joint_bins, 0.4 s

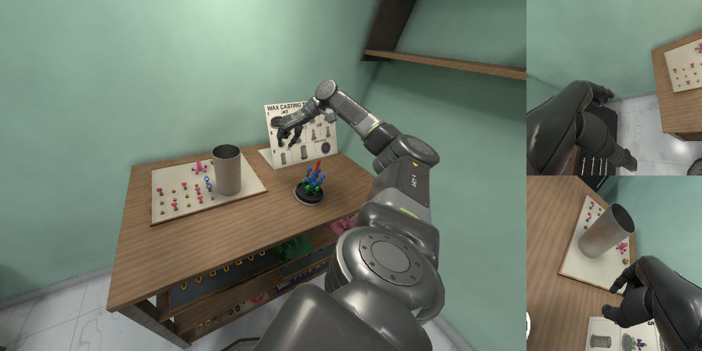R joints 88 90 -69 70 119 -82 -71, 414 -599 188, 14 -6 -99, 65 76 5, 11, tips 15 29 125, 15 65 126, 7 44 74, -10 40 66, -22 39 59. L joints 139 20 -66 88 97 -116 71, 367 50 510, 0 1 -100, -100 0 0, 96, tips 15 12 123, 21 -106 124, 4 -106 125, -13 -107 122, -28 -104 102. Torso joints 250. Head -49 37. Camera 96 -68 530, 48 -60 -64, -75 -66 6

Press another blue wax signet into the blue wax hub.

130 106 133 152 67 175 213 28 128 128 128 128 128 128 128 128 128 128 128 128 128 128 128 128 128 128 128 128 128 128 255 128 128 128 128 128 128 128 128 128 128 128 128 128 128 128 128 128 128
